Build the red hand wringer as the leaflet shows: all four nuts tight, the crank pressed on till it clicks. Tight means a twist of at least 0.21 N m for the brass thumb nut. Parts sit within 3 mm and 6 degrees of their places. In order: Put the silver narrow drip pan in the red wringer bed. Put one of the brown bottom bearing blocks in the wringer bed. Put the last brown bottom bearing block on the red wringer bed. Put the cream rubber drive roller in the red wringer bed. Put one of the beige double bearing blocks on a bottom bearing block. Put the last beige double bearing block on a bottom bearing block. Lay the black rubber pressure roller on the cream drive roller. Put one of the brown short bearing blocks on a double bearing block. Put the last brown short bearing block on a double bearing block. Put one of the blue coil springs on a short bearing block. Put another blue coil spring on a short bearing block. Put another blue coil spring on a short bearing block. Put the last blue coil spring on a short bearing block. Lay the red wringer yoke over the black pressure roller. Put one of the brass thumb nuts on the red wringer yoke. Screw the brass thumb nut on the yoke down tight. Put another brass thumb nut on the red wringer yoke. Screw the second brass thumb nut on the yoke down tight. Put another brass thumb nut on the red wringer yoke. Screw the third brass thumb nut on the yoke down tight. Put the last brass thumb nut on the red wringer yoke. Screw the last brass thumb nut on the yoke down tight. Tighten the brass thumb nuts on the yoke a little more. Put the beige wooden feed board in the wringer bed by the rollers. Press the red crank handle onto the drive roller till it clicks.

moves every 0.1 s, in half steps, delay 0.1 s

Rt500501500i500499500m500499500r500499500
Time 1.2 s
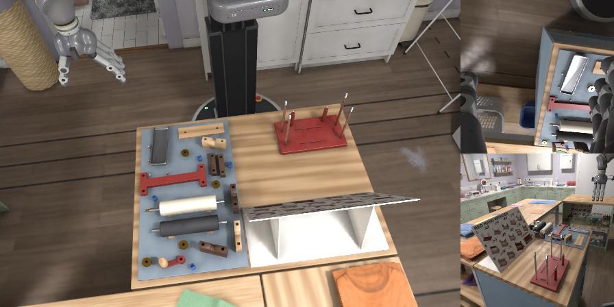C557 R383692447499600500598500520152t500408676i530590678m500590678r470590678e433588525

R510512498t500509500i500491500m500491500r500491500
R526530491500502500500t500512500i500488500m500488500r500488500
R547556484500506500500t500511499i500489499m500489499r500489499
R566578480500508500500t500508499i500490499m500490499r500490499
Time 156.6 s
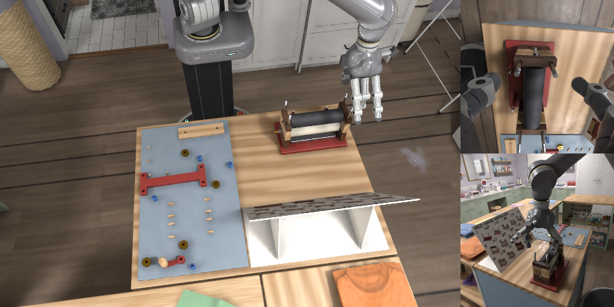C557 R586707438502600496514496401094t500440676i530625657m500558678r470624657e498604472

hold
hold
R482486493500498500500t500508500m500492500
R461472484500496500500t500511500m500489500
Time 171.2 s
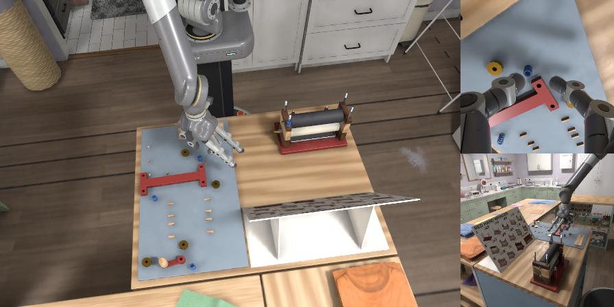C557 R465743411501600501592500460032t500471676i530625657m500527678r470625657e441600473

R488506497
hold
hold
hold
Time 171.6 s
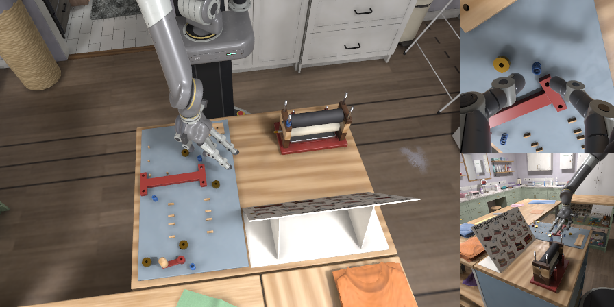C557 R462745410500600501592501462032t500471676i530625657m500527678r470625657e439601472

hold
hold
R502500499
hold
R502500499
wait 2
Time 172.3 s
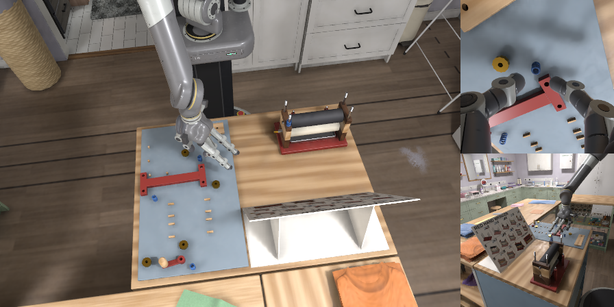C557 R462745410499600501592501462032t500471676i530625657m500527678r470625657e439601472

R498514501500498500500
R496530502
R498540501
R499538498
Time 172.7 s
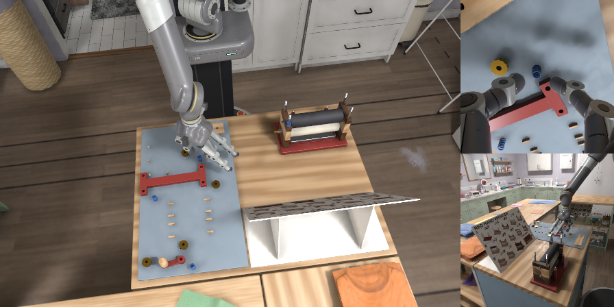C557 R462749410499600501593501462032t500471676i530625657m500527678r470625657e438603469

R502528499
R500516500
R499508503
R499506503
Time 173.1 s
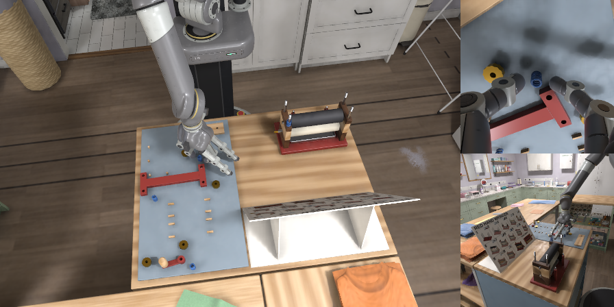C557 R462755410499600501593501462032t500471676i530625657m500527678r470625657e438606465

R500504500
hold
hold
hold
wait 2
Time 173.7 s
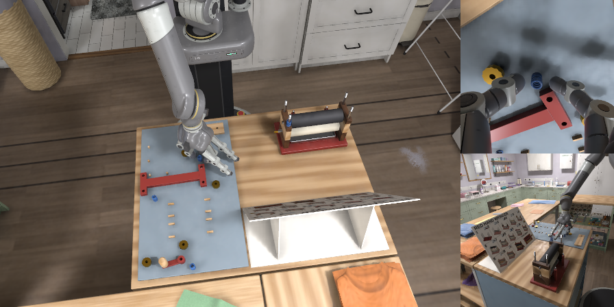C557 R462755410499600501593501462032t500471676i530625657m500527678r470625657e438606464

R498500501
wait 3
Rt500509500m500491500
Rt500503499m500496499
Rt500511497i500497502m500485495r500495504
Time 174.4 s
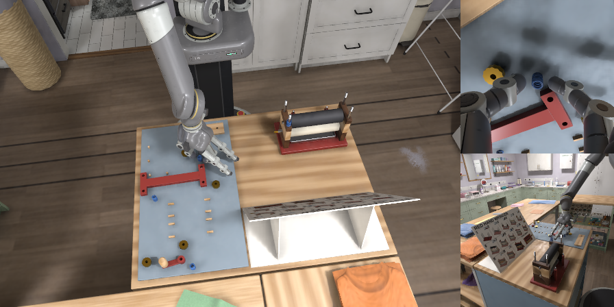C557 R462755411499600501593501462025t500475676i530625657m500523678r470625657e438606464

Rt500506500i500500499m500495500r500501500
Rt500504500i500501499m500498501r500501499
Rt500502500m500498500r500502499
Rt500510496i500501499m500483492r500495504
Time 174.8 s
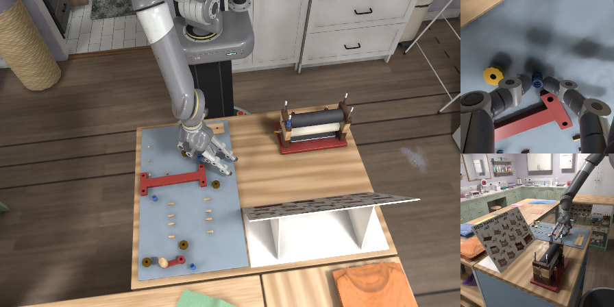C557 R462755411499600501593501462014t500480676i530621661m500517678r470624657e438606464

Rt500519491i500496503m500471485r500493506
Rt500521490i500492506m500470484r500492506
Rt500522490i500493505m500470485r500492506
Ri500496503r500492506
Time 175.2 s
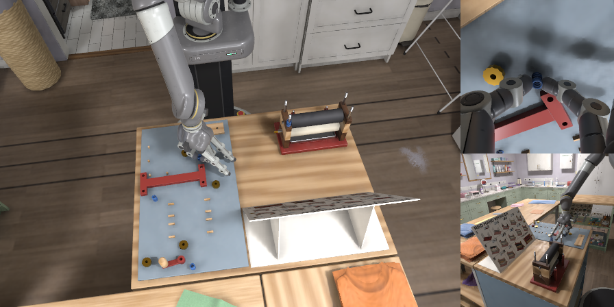C557 R462755411499600501593501462009t500482674i530612668m500514676r470617663e438606464

Ri500499500r500492505
Ri500501499m500469484r500492505
Ri500501499r500492505
Ri500503498r500492505
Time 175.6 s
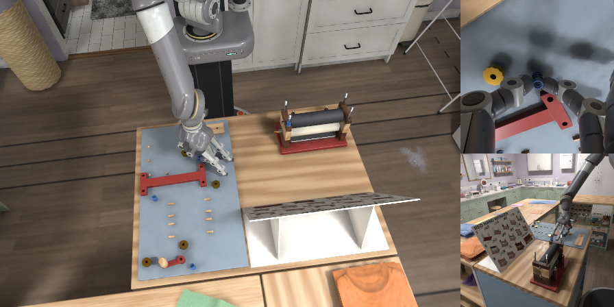C557 R462755411499600501593501462008t500483674i530604672m500515676r470607670e438606464

R500488500r500492505
R500466500r500493504
R503450503
R509450505
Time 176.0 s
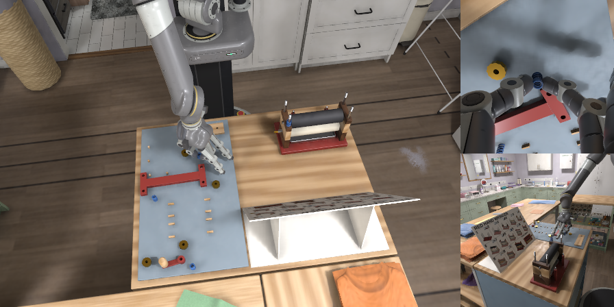C557 R462750410499600500593501462008t500483674i530605672m500515676r470598675e438604467

R523446508
R540434513e517470545
R558422518
R572412521
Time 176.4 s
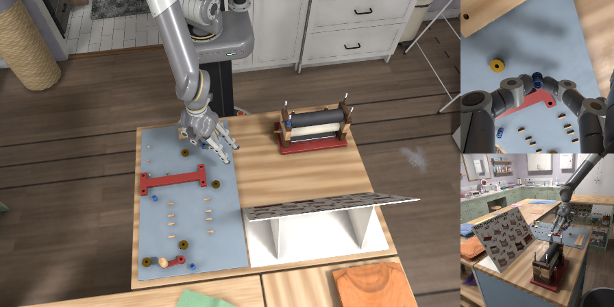C557 R468736413499600500593501462008t500483674i530605672m500515676r470597676e442598476

R580408524
R584412527
R587418530
R594424531
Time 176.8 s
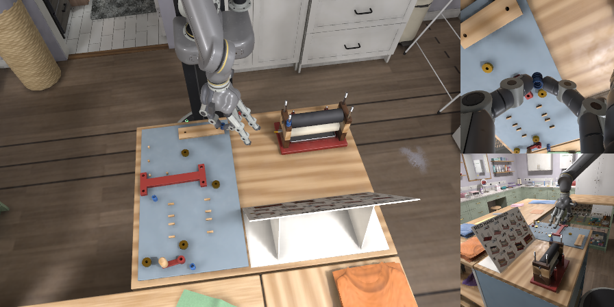C557 R486717418499600500593501462008t500483674i530605672m500515676r470597676e453590490

R602432534
R607444541
R610460544
R614478547
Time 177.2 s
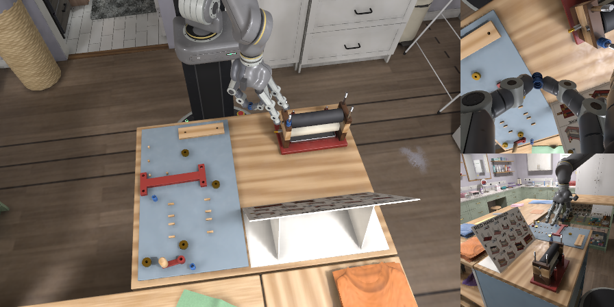C557 R509703426499600500593501462008t500483674i530605672m500515676r470597676e462586500

R609496546
R598512545e507512456
R575522537
R543530523
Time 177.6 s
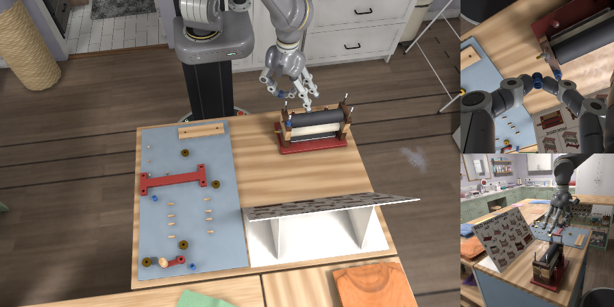C557 R532703436499600500593502462008t500483674i530605672m500515676r470597676e465588494

R518526512
R503512503
R500502500t500518492i500503498m500471486r500499500
Rt500513495i500501499m500479491r500498501
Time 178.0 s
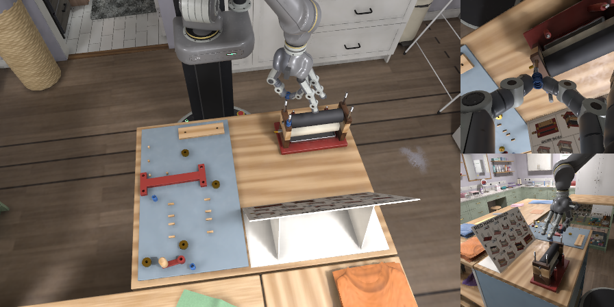C557 R536707438499600501593501462008t500483674i530605672m500515676r470597676e467589489

Rt500507497m500487495r500497501
R497504499500500496500m500487495
R495510498500500491500i500505497r500499500
R493512499498500490500
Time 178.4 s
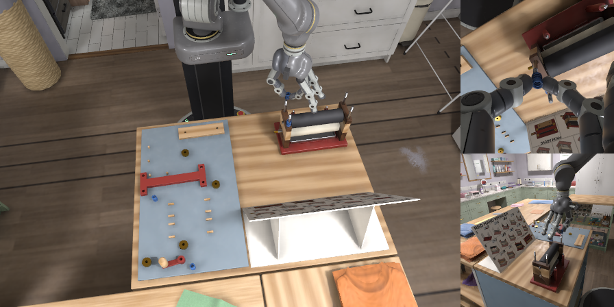C557 R536708438501600501593499462010t500482675i530601675m500515677r470593677e466589489

R496508500
R499506503
R500506500
R499506498
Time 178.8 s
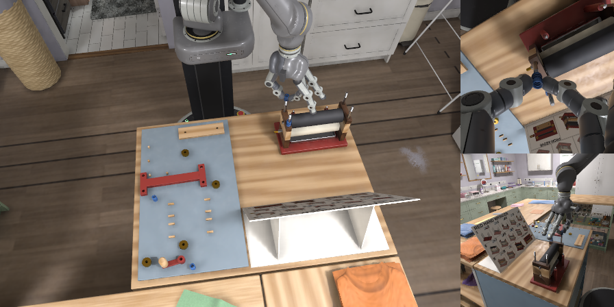C557 R536710438505600500593495462010t500482675i530607671m500515677r470594677e465589490

R498506501
R499506503
hold
hold
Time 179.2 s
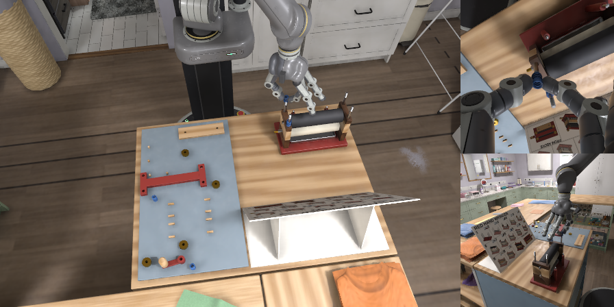C557 R535711438505600500593495462010t500482675i530607671m500515677r470594677e465589490

hold
R502508499
R502514499
R500514500
R497510499
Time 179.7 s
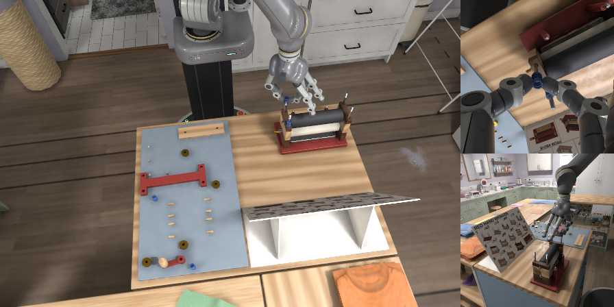C557 R536713438505600500593495462010t500482675i530607671m500515677r470594677e465590488

R500508500
R500508500
R500508500
R498510501
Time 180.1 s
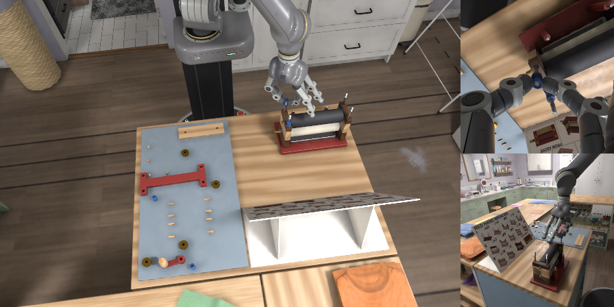C557 R536715438505600500593495462010t500482675i530607671m500515677r470594677e465590486

R498520501
R498530501
R499530498
R500524500t500510496m500485494
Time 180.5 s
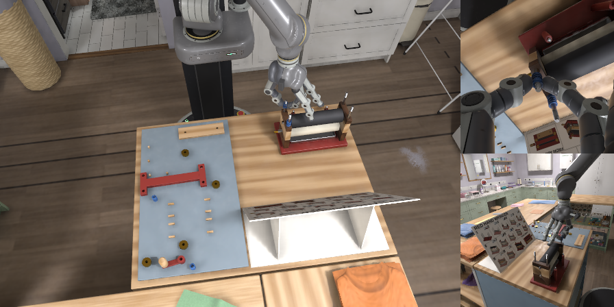C557 R535719438505600500593496462010t500482674i530607671m500515677r470594677e466591483

R500516500t500511496m500483493
R499510498t500508497m500487495
hold
hold
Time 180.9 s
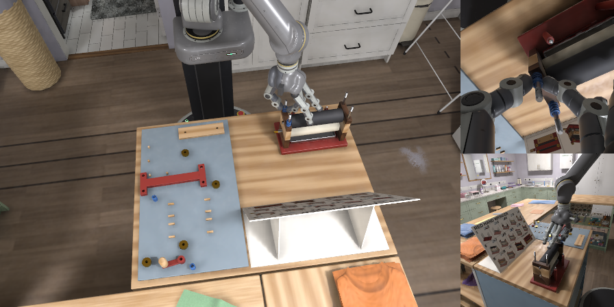C557 R535723438505600500593496462009t500482674i530607671m500515677r470594677e466593480

Rt500507498m500489496
Rt500502499m500496499
Rt500499500m500501500
Rt500498500m500502500
R500502500t500497500m500503500
Rt500497500m500503500
Rt500497500
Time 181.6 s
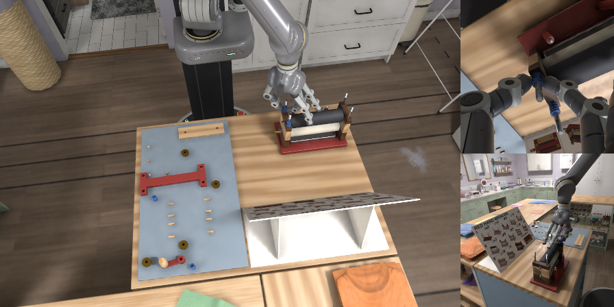C557 R535724437505600500593495462014t500480675i530607671m500518677r470594677e466593480

Rt500497500i500508494m500503500r500514493
Rt500497501i500511492m500503501r500520489
Rt500497501i500509493m500503501r500519488
Rr500515489
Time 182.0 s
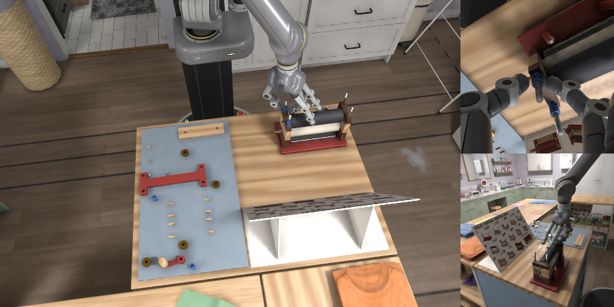C557 R535724437505600500593495462021t500477675i530611668m500521677r470605671e466593480

Ri500507494r500512491
Ri500508493r500509493
R501498502i500507494
R501488502
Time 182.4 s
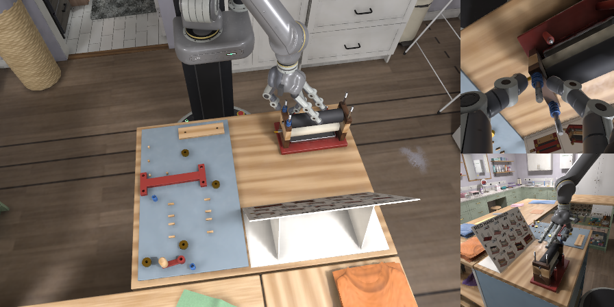C557 R535724438505600500593495462024t500475676i530620661m500523678r470623659e466593480

R499476503r500501499
R498462501
R497452497
R499456498
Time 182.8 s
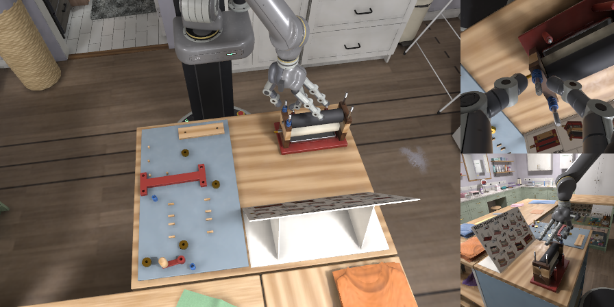C557 R535718438505600499593495462024t500475676i530624657m500523678r470624657e466591484

R498468501
R500484500
hold
R500500500
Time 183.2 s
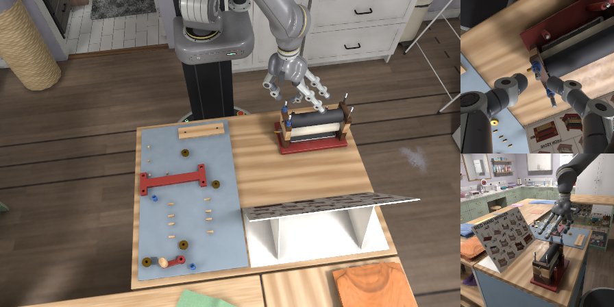C557 R535711438505600499593495462024t500475676i530624657m500523678r470624657e465589490

hold
hold
hold
R488486492502504499500t500496500m500504500
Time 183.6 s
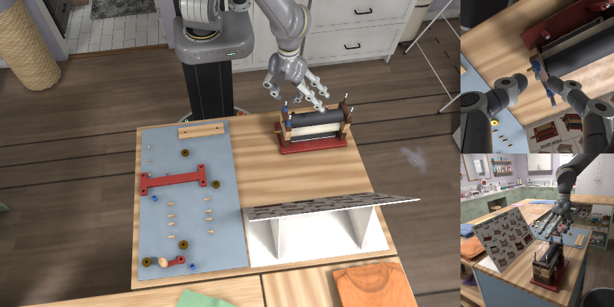C557 R535711438505600500593495462024t500475676i530624657m500523678r470624657e465589490

R473472483502508499500
R446480467500518500500
R422498451501528502500e481498506
R404516439503534501500
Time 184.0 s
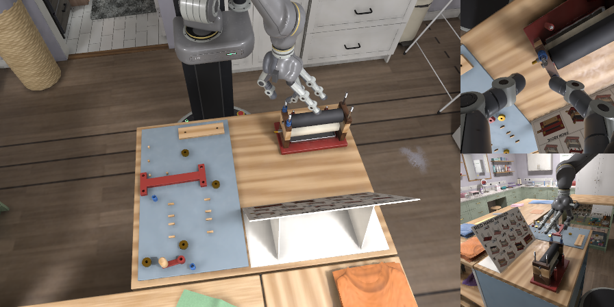C557 R529707434505600499589495456031t500472676i530624657m500526678r470624657e464588495

R395528434503536501500
R393532435502538504500
R393534433502538504500
R393534433501538502500
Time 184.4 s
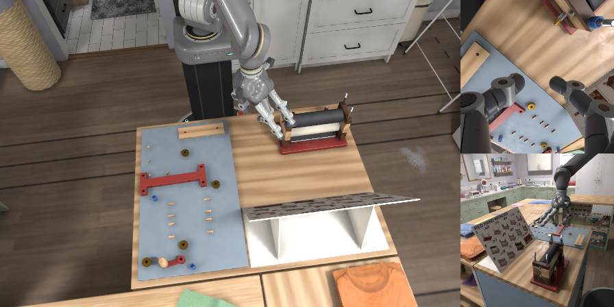C557 R506712420504600500574497433032t500471676i530624657m500527678r470624657e458589490

R393532433501538502500
R393530433499538503500
R392532431499538503500
R392536431499538503500e457532451
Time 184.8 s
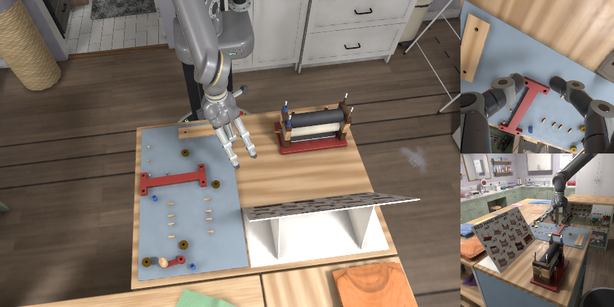C557 R481720406503600501551499414032t500471676i530624657m500527678r470624657e450593481

R392540431500536504500
R394538431499536503500
R395534430499538503500
R394534431499538503500
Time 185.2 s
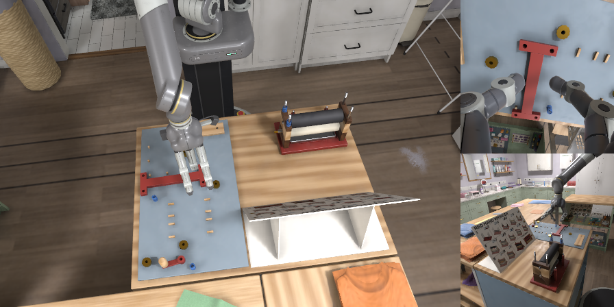C557 R456728391502600501524501403032t500471676i530624657m500527678r470624657e440601470

R399538433499536503500
R409540441497532503500
R425542454497526503500e471546464
R453540468499518503500
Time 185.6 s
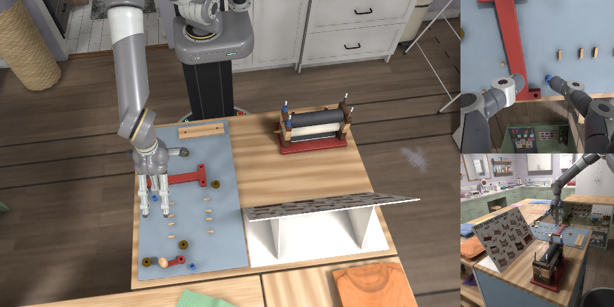C557 R433737378501600501496501400032t500471676i530624657m500527678r470624657e433612460

R474536481498510501500
R492522491
hold
hold
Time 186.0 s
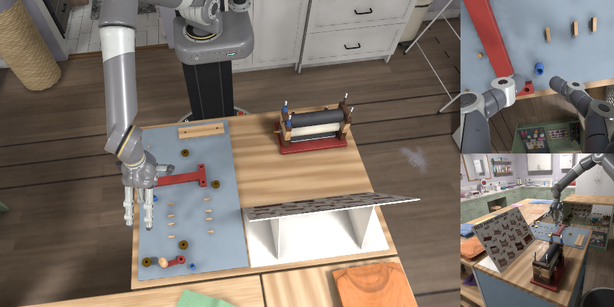C557 R426744373501600501487501401032t500471676i530624657m500527678r470624657e429619455

hold
hold
R499518498
R499534498
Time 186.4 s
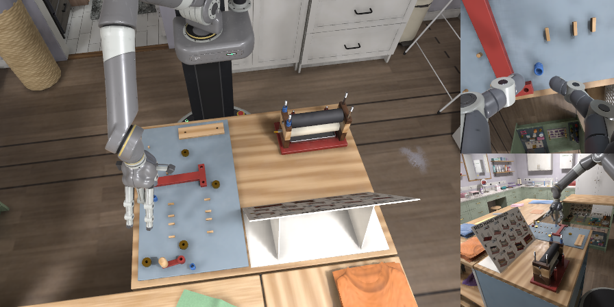C557 R426744373501600501487501401032t500471676i530624657m500527678r470624657e429619455

R499542498
R497540499
R497528499
R500516500
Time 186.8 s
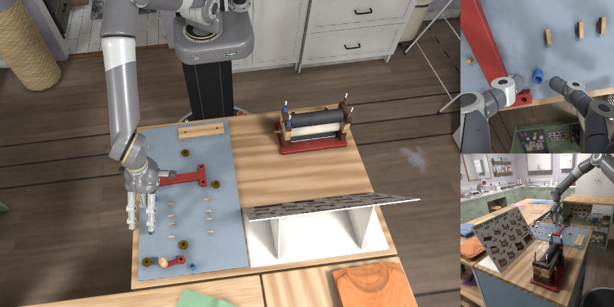C557 R425753373501600501487501401032t500471676i530624657m500527678r470624657e428623451

R502510499
R502506499
hold
R500500500
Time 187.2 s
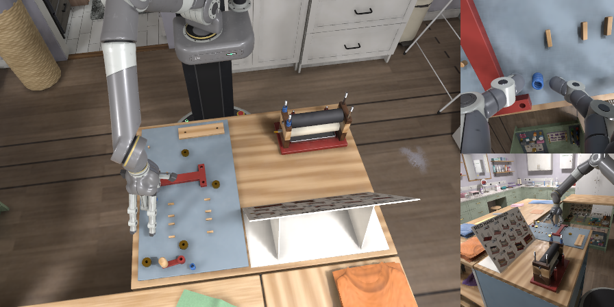C557 R426755373501600501487501401032t500471676i530624657m500527678r470624657e428625450

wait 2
Rt500508500m500492500
R500500500t500502499m500497499
Rt500510497i500496503m500485495r500496504
Rt500505500i500501500m500495500r500501500
Rt500503501m500499502
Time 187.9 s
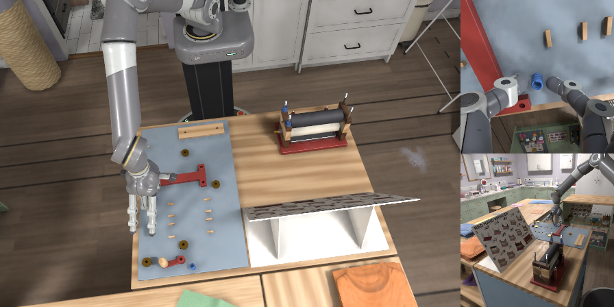C557 R426756373501600500487501401016t500477674i530622659m500517676r470623658e428625450

Rt500502502m500504503
Rt500503501m500504501
Rt500504499i500500501m500492498r500500499
Rt500513495i500495505m500477491r500497502
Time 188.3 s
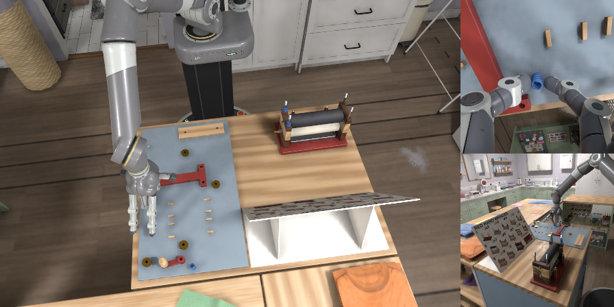C557 R426756373501600500487501401016t500480676i530624657m500520678r470624658e428625450

Rt500503499i500499501m500496499r500501499
Rt500512496i500498502m500487494r500501499
Rt500519492i500496503m500476488r500499501
Ri500492506m500474487r500494504
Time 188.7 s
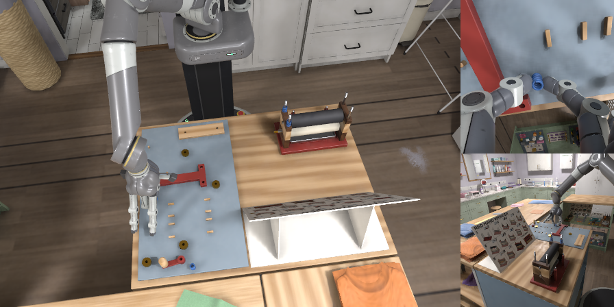C557 R426756373501600500487501401010t500482675i530622660m500516677r470619662e428625450

R502490499i500492506m500475489r500493505
R504470500t500515493i500492506m500477489r500494505
R518454505501498502500t500515494i500492505m500478490r500492505
R540450513501494502500t500514495i500492505m500479491r500492505
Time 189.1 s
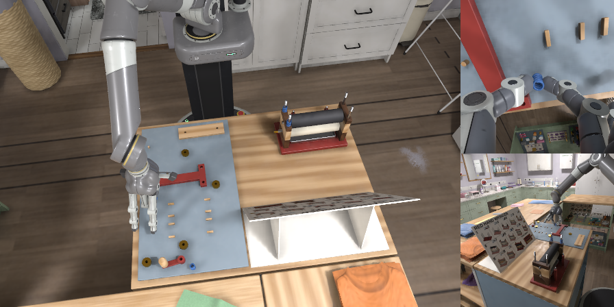C557 R426753373501600500487501401009t500484675i530613667m500516677r470612667e428623451

R569450523500490500500i500492505r500493504
R591448535500488500500i500492505m500480491r500493504e534450533
R606446539500486500500t500513495m500481492r500494503
R612448537500486500500t500512495m500482493r500495502
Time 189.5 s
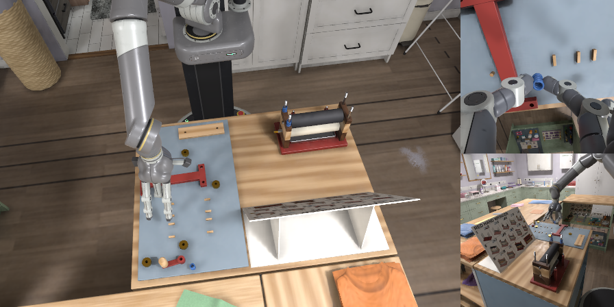C557 R440741377500600500494500400009t500484676i530603673m500516677r470603673e435613457

R615450535502486499500t500511495i500499500m500484493r500496502
R618448536502484499500t500510496m500485494r500496502
R617448539502484499500t500509496i500499500m500486494
R618450541502486499500i500497501
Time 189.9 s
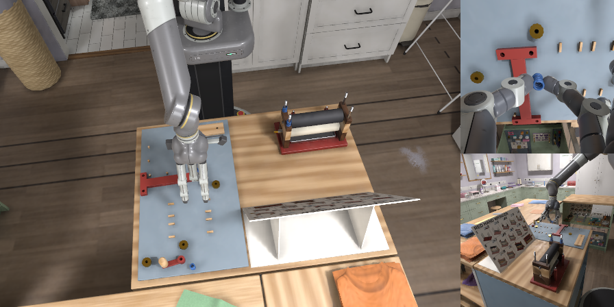C557 R466730385500600499506499400009t500484675i530599675m500516678r470597675e447604464

R615452539502486499500r500498500e536480523
R616452541502484499500i500497501e534484522
R616452546502484499500t500510496i500498501m500484494e538484523
R615454550502484499500m500484493e537484521
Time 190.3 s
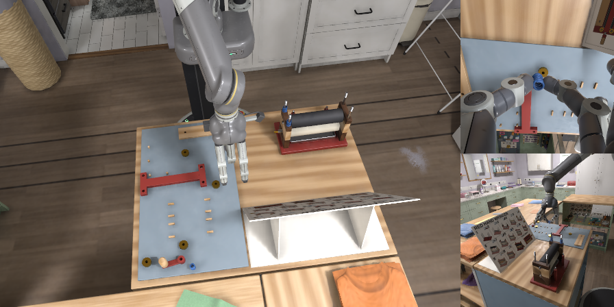C557 R496717394500600500519500402009t500484675i530596676m500516678r470594676e458597472

R614460553502484499500e536488517
R618464556502484499500e537492515
R617468558502484499500e537496510
R615474559500484500500e537500504
